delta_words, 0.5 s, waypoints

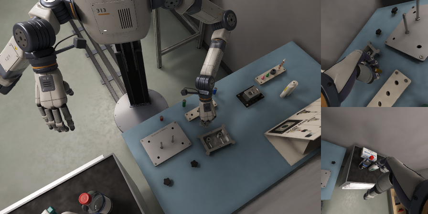R -288 605 322, 0 100 0, 15 0 -99, 96, tips 15 -12 123, 21 106 124, 4 106 125, -13 107 122, -28 104 102. L 174 1112 510, 0 100 0, -15 0 99, 14, tips 15 -30 125, 24 -58 126, 6 -61 126, -10 -40 66, -21 -39 59. Base. Camera 1156, -3 88 47, 100 4 0

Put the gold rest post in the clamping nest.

L up 20 close 14t502485496i499505498m499508497r500500495l501499496 B500500500
